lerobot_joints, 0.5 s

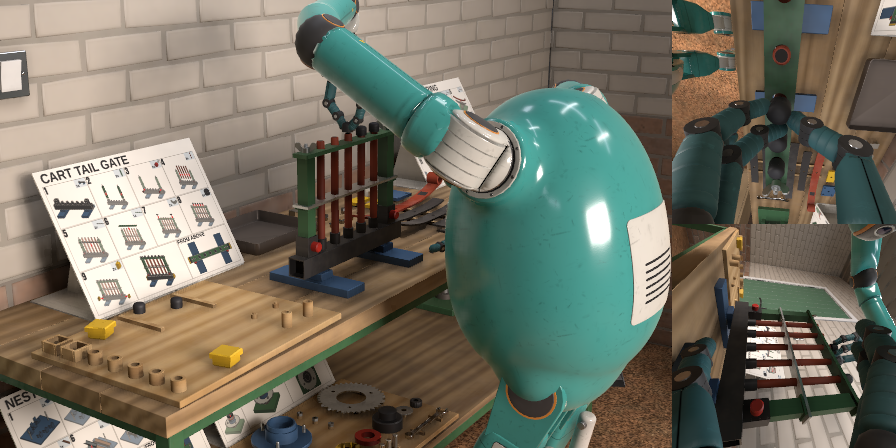R joints 68 79 -124 115 46 71 -10, 287 -174 963, 23 95 21, -23 -16 96, 126, tips 0 -75 146, 12 74 147, -12 74 147. L joints 123 31 -83 69 -58 96 67, 445 -33 1171, -5 -2 -100, 100 3 -5, 5, tips 0 11 144, 12 -20 147, -12 -3 145. Torso joints 487. Base. Camera -721 1568 1523, 58 -77 -28, -80 -60 -1
{"right_j1.pos": 68.4, "right_j2.pos": 79.3, "right_j3.pos": -124.4, "right_j4.pos": 115.2, "right_j5.pos": 45.5, "right_j6.pos": 70.7, "right_j7.pos": -10.1, "right_grip.pos": 100, "right_thumb_x.pos": 0.0, "right_thumb_y.pos": -75.0, "right_thumb_z.pos": 145.6, "right_index_x.pos": 11.5, "right_index_y.pos": 73.7, "right_index_z.pos": 146.7, "right_middle_x.pos": -11.5, "right_middle_y.pos": 73.7, "right_middle_z.pos": 146.7, "left_j1.pos": 123.3, "left_j2.pos": 31.0, "left_j3.pos": -82.8, "left_j4.pos": 69.2, "left_j5.pos": -58.4, "left_j6.pos": 96.0, "left_j7.pos": 66.7, "left_grip.pos": 4, "left_thumb_x.pos": 0.0, "left_thumb_y.pos": 10.8, "left_thumb_z.pos": 144.3, "left_index_x.pos": 11.5, "left_index_y.pos": -19.8, "left_index_z.pos": 146.6, "left_middle_x.pos": -11.5, "left_middle_y.pos": -3.4, "left_middle_z.pos": 145.1, "t1.pos": 486.7, "forward.pos": 0.0, "left.pos": 0.0, "turn_left.pos": 0.0}

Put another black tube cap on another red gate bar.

{"right_j1.pos": 68.4, "right_j2.pos": 79.3, "right_j3.pos": -124.4, "right_j4.pos": 115.2, "right_j5.pos": 45.5, "right_j6.pos": 70.7, "right_j7.pos": -10.1, "right_grip.pos": 100, "right_thumb_x.pos": 0.0, "right_thumb_y.pos": -74.9, "right_thumb_z.pos": 145.6, "right_index_x.pos": 11.5, "right_index_y.pos": 73.6, "right_index_z.pos": 146.8, "right_middle_x.pos": -11.5, "right_middle_y.pos": 73.6, "right_middle_z.pos": 146.8, "left_j1.pos": 123.2, "left_j2.pos": 31.1, "left_j3.pos": -82.7, "left_j4.pos": 69.8, "left_j5.pos": -58.4, "left_j6.pos": 95.8, "left_j7.pos": 67.0, "left_grip.pos": 0, "left_thumb_x.pos": 0.0, "left_thumb_y.pos": 0.9, "left_thumb_z.pos": 139.9, "left_index_x.pos": 11.5, "left_index_y.pos": -2.6, "left_index_z.pos": 140.3, "left_middle_x.pos": -11.5, "left_middle_y.pos": -4.8, "left_middle_z.pos": 145.8, "t1.pos": 486.7, "forward.pos": 0.0, "left.pos": 0.0, "turn_left.pos": 0.0}
